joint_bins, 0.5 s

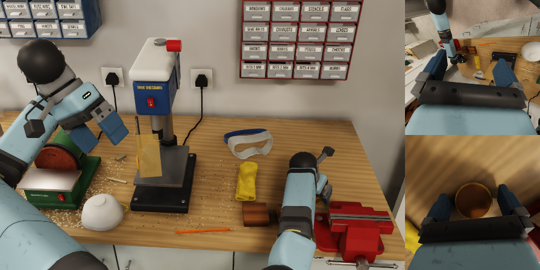R joints 81 -8 -74 27 -122 62 25, 892 14 23, 51 10 -85, 20 -98 0, 94. L joints 103 36 -41 127 113 -101 120, 328 133 406, 29 -45 -85, -24 82 -52, 94. Torso joints 116. Camera 89 -453 818, 53 64 -56, 76 -65 -2

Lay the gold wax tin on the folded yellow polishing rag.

128 128 128 127 128 128 128 142 128 128 128 128 128 128 128 255 128
